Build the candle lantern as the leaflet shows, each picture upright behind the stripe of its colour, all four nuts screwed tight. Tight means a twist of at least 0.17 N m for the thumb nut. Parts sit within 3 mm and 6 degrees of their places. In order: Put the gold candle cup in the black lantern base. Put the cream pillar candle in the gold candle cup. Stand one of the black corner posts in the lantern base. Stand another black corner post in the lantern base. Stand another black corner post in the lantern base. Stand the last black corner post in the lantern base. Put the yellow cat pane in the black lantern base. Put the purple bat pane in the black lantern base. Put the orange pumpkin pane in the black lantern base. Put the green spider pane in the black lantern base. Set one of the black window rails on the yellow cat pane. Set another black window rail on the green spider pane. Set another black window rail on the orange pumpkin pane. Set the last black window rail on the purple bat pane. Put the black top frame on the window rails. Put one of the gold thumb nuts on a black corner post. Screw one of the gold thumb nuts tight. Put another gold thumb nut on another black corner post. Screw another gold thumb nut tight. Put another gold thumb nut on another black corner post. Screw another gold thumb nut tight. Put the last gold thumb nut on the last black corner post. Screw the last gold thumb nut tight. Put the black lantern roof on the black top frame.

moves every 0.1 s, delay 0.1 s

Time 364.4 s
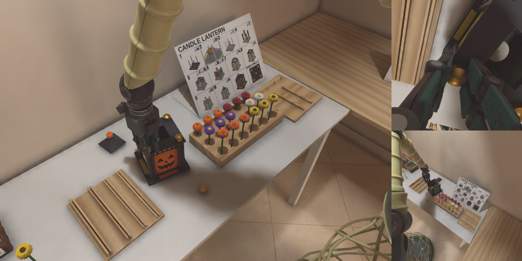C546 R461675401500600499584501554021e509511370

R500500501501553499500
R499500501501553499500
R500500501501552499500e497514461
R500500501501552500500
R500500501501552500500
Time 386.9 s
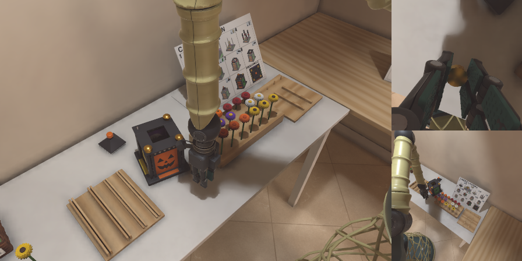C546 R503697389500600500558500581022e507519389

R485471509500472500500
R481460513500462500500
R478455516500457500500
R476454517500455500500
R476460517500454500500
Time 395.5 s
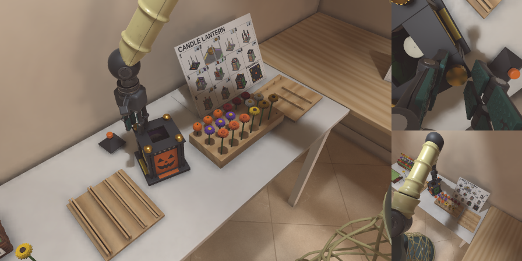C546 R450675425500600500401500517033e525524438

R501500500499445500500
R501500500500445500500
R501500499500445500500
R500499498500445500500e512516521
R500499498500445500500
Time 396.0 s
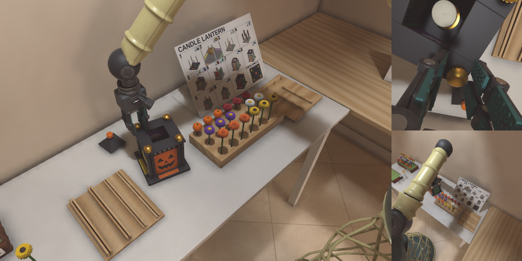C546 R450675425500600500436500423033e531532450

R500500500500446500500
R500500500499452500479
R500500499499488500500e504505506
R500500499500529500500
R500500499500550500500
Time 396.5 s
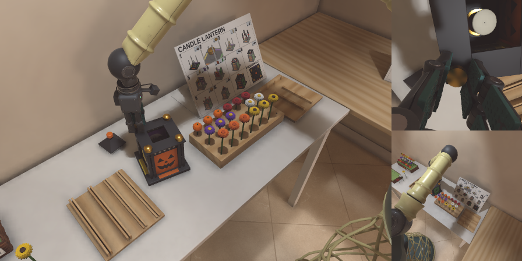C546 R450675425500600500490500400022e533536454

R500500499500555500500e491485484
R501500499501555500500e491486484
R500500499501555500500
R500500499500555500500
R500500499500555500500
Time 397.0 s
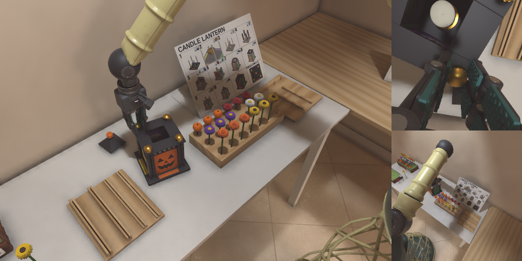C546 R450675425500600500409500458022e528528444

R501500499500555499500
R501500500500555499500
R501500500501555499500
R501499500501555499500
R500499499501555499500
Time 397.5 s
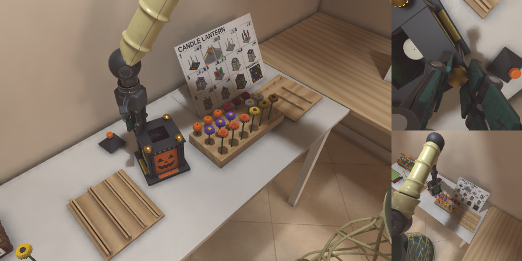C546 R450675425499600499418500558021e521520430

R501499500500555499500
R501499500500555499500
R501499500500554499500
R501499500500554499500
R501499500500555499500e490497472
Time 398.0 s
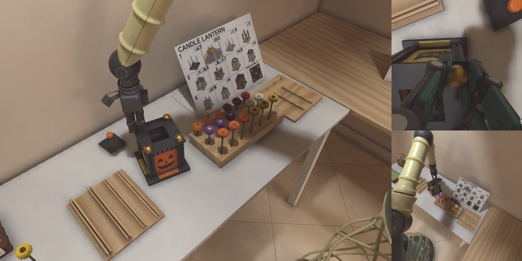C546 R450675424499600500509501600021e515516413

R501499500500555499500
R501499500500555499500
R501499499500555499500
R501499499500555499500
R501499499500554499500
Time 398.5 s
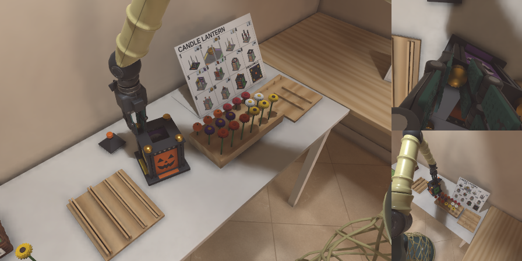C546 R450675424499600500591501542021e510516397

R501499499500554499500
R501499500500555499500
R501499499501554499500
R501499499501536499500
R501498499500514499500
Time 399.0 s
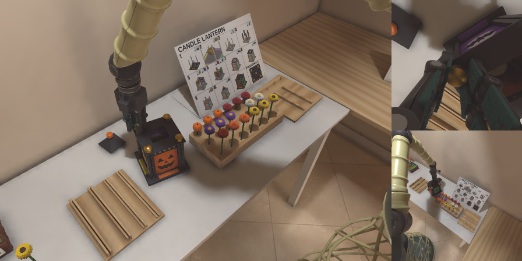C546 R450675424499600500584500446021e506520382

hold
R500498499
R500498499500498499514
R501499499500481499511
R501499499500459500500
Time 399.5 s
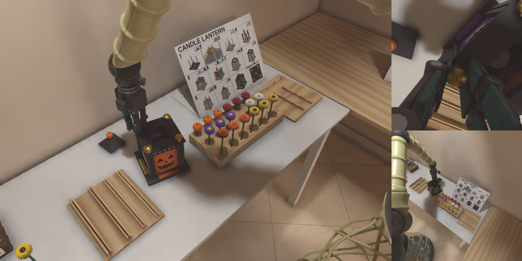C546 R450675424500600500584500445021e506519383

R501499500500447500500
R501499500500444499500
R500499499500444499500
R500499499499445500500
R500499500499445500500
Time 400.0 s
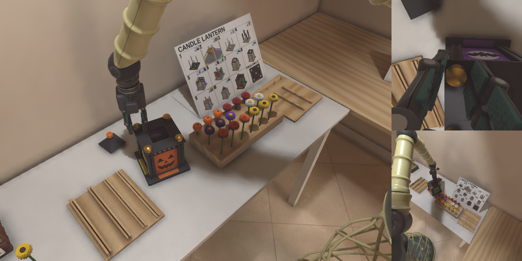C546 R450675424500600501591500540033e510516399

R500499501500445500500e511499535
R500500500500445500500
R500500500500446500500
R500500499500445500500
R500499499499445500500
